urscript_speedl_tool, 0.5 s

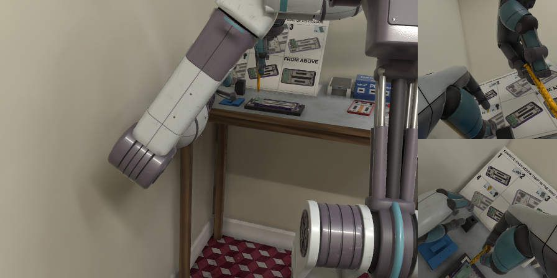R 185 311 1442, 4 100 3, -1 -3 100, 0, tips 23 49 153, 26 70 154, 9 56 78. L 96 348 1527, 44 36 82, 4 91 -42, 12, tips 22 -35 154, 23 -82 155, 9 -54 92. Base. Camera 1254, 1 37 93, 100 -3 0

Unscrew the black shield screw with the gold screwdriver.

speedl(in_tool([0.002, 0.000, 0.000, -0.02, 0.03, -0.58]), a=5) # right
rq_move(255) # right
set_thumb([0.000, 0.000, 0.000]) # right
set_index([0.000, 0.000, 0.000]) # right
set_middle([0.000, 0.000, 0.000]) # right
speedl(in_tool([0.000, 0.000, 0.000, 0.00, 0.00, 0.00]), a=5) # left
rq_move(228) # left
set_thumb([0.000, 0.000, 0.000]) # left
set_index([0.000, 0.000, 0.000]) # left
set_middle([0.000, 0.000, 0.000]) # left
set_base([0.000, 0.000, 0.000])
